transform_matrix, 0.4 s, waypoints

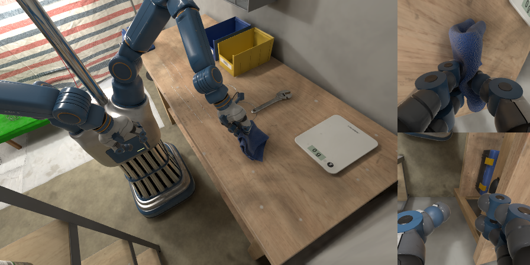R 371 79 146, 0 30 -95, -10 95 30, 30, tips 0 -27 116, 15 25 117, -15 25 117. L 497 430 85, 50 26 -83, 75 36 56, 0, tips 0 14 117, 14 -10 120, -16 -8 119. Camera 825 170 642, -58 18 -80, 47 87 -14
right matrix: -0.995 -0.099 -0.001 0.371 -0.095 0.950 0.297 0.079 -0.028 0.296 -0.955 0.146; gripper: 0.030; thumb: 0.000 -0.027 0.116; index: 0.015 0.025 0.117; middle: -0.015 0.025 0.117
left matrix: -0.447 0.745 0.495 0.497 0.894 0.361 0.264 0.430 0.018 0.561 -0.828 0.085; gripper: 0.000; thumb: 0.000 0.014 0.117; index: 0.014 -0.010 0.120; middle: -0.016 -0.008 0.119

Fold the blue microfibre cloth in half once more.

right matrix: -0.995 -0.099 -0.002 0.371 -0.095 0.950 0.297 0.079 -0.028 0.296 -0.955 0.146; middle: -0.015 0.026 0.118
left matrix: -0.296 0.898 0.326 0.493 0.954 0.265 0.137 0.421 0.037 0.352 -0.935 0.104; thumb: 0.000 -0.003 0.106; index: 0.015 0.004 0.113; middle: -0.015 0.003 0.113
